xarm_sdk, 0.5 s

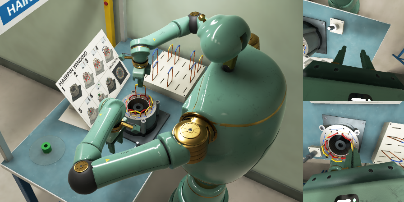R 423 -138 205, 0 -1 -100, 35 -94 1, 2. L 329 207 221, -1 0 -100, 0 100 0, 44. Base. Camera -148 823 1334, 31 -59 -74, -87 -49 2
right.set_servo_cartesian([423.4, -137.6, 205.1, 179.5, 0.1, 20.4])
right.set_gripper_position(19)
left.set_servo_cartesian([328.9, 207.0, 221.1, -179.9, -0.4, -180.0])
left.set_gripper_position(339)
base.move(0.0, 0.0, 0.0)

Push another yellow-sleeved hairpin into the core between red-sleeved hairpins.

right.set_servo_cartesian([422.9, -137.6, 153.8, 179.6, 0.0, 20.4])
right.set_gripper_position(143)
left.set_servo_cartesian([328.7, 206.9, 221.2, -179.9, -0.4, -180.0])
base.move(0.0, 0.1, 0.0)
